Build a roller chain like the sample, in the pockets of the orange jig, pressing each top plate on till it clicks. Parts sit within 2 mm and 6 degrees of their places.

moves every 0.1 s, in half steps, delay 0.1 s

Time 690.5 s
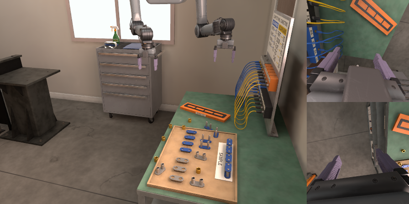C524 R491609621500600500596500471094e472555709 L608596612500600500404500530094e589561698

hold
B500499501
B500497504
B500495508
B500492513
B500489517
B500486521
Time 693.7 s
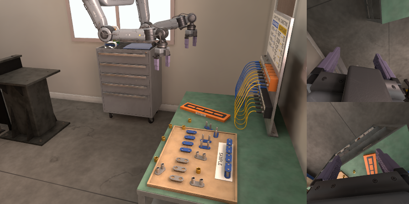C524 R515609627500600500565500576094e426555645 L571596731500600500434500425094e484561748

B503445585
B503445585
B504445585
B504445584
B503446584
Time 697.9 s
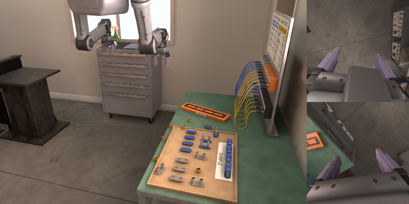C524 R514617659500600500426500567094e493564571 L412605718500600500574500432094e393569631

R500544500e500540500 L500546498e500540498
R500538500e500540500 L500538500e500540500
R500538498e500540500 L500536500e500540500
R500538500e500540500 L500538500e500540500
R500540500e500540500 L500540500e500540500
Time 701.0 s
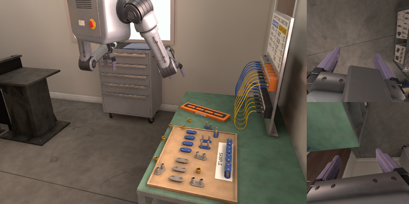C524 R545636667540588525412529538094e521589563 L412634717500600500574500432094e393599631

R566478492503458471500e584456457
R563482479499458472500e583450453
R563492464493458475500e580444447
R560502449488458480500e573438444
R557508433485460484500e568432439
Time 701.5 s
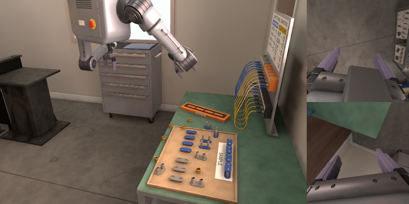C524 R563631663549575544416554503094e544576550 L412634717500600500574500432094e393599631

R556514413480464489500e562426436
R556520395477468494500e553424434
R554522379473472499500e542424430
R549522361470476503500e532424427
R543520350471482507500e524424427
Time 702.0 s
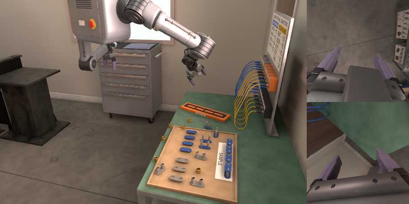C524 R579635637541580544426557465094e560555532 L412634717500600500574500432094e393599631

R535518343472488511500e516426428
R524514337470494513500e506432430
R514508337472498515500e496438432
R503504345475500519500e490444435
R494500353477504520500e485452438
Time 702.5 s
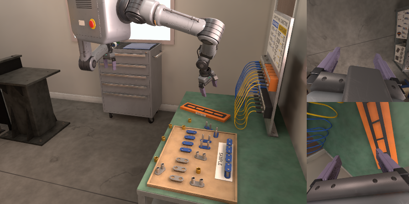C524 R587639589526594522425534443094e562532507 L412634717500600500574500432094e393599631

R484496365481506520500e482456444
R476496378483506519500e481460451
R473494393485508519500
R474494409489508516500
R473494426490508514500
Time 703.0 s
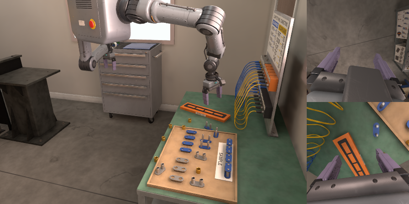C524 R582638554509599505418510444094e556523493 L412634717500600500574500432094e393599631

R475494441492506514500
R480494457495506509500
R489496473497504505500
R494500487
R500500498500500502500
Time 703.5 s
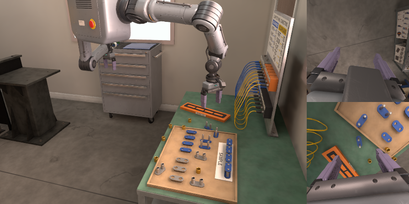C524 R576637541501600500415501448094e553520489 L412634717500600500574500432094e393599631

R500500500
hold
hold
R498518500500500500460
R496540501500500500460
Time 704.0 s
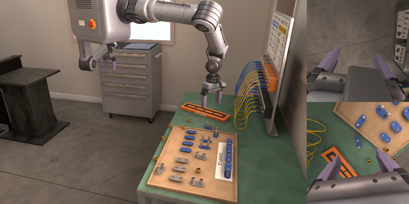C524 R576637541500600500415500448094e553520489 L412634717500600500574500432094e393599631

R496560501500500500460
R496572501500500500460
R498568500500502500460e518528533
R500556500500502498463e516522532
R502538500500500498500
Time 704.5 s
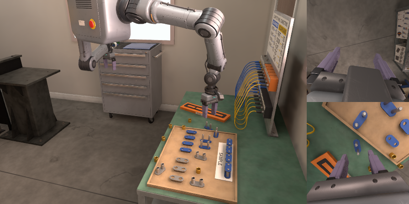C524 R576655541500600500414500449040e558528497 L412634718500600500574500432094e393599631

R498528498
R498514498
hold
hold
R502518500
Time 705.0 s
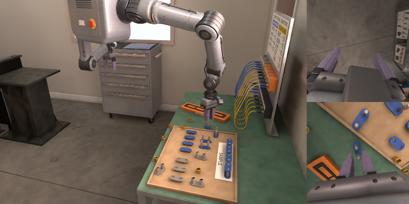C524 R575659541500600500414500449024e559530499 L412634717500600500574500432094e393599631

R502536502500498500500
R500542502
R500540502
R500532500
R500520500
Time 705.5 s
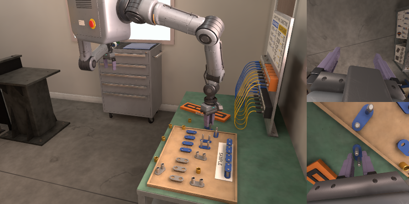C524 R575669541500600500415500448024e560535504 L412634717500600500574500432094e393599631

R500510500
hold
hold
R500500500500500500476
hold
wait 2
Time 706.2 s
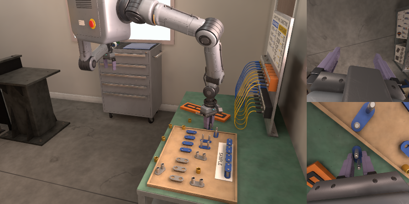C524 R575671541500600500415500448024e560537505 L412634717500600500574500432094e393599631

hold
hold
R500498500
R500490500
R500482500
R502472500
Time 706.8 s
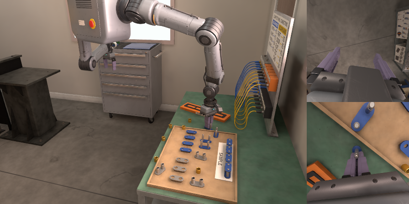C524 R575670541500600500415500448008e560536505 L412634717500600500574500432094e393599631

R502464500
R500468500
R500478500
hold
R500498500
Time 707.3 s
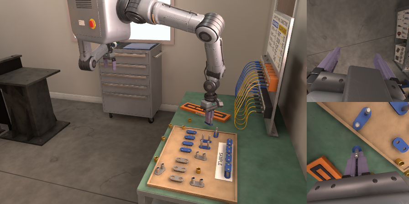C524 R576662541500600500415500448008e559531501 L412634717500600500574500432094e393599631

hold
hold
R508488511500496500500
R517478525500490500500
R530478545500486500500
R542486564500484500500
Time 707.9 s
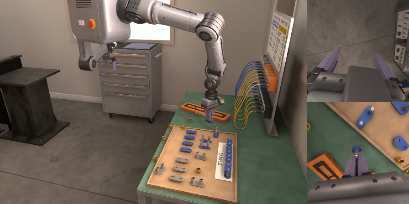C524 R578659545500600500417500444008e561531503 L412634717500600500574500432094e393599631

R548494575500484500500e525512563
R550498576500484500500e525516571
R549498572500486500500
R542502566500486500500
R536506557500484500500
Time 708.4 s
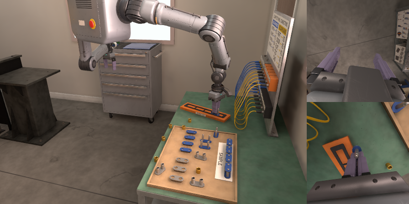C524 R590658563500600500426500433008e565535517 L412634717500600500574500432094e393599631

R530508545500484498500
R522510531500488498500
R511510518500490500500
R505506507
hold
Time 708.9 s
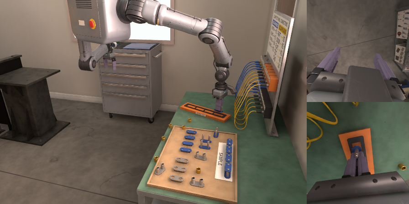C524 R597660574500600500435500424008e567539530 L412634717500600500574500432094e393599631

hold
hold
R500512498504500487500
R499522496508500474500
R495522495505500481500
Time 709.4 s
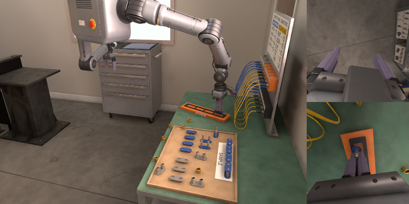C524 R598662574507600502436506423008e567540529 L412634718500600500574500432094e393599631

R498514498
R502508502
R500504500
R496502499
R491502497
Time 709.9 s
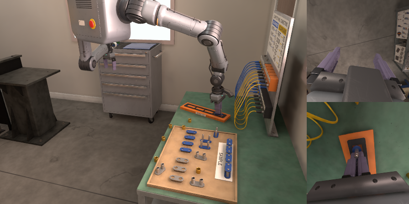C524 R597665574512599503437510423008e566541526 L412634717500600500574500432094e393599631

R491504497501500504500
R494504501501500508500
R494506501497500509500
R496506501496500511500
R498506500496500513500
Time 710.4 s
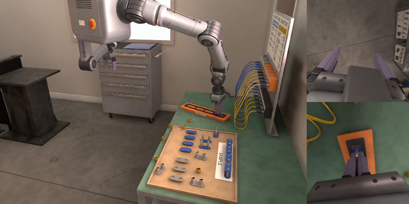C524 R597666574507600502436506424008e566542528 L412634717500600500574500432094e393599631

R498504502498500511500
hold
hold
R498504500500500500516
hold
hold
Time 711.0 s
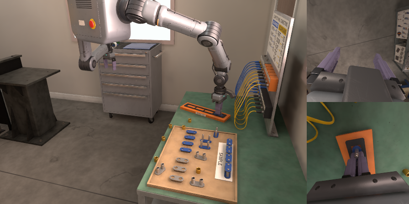C524 R597666574502600501435502424008e566543531 L412634717500600500574500432094e393599631

R498502500
R500496500
R502486500
R502474500
R500464500
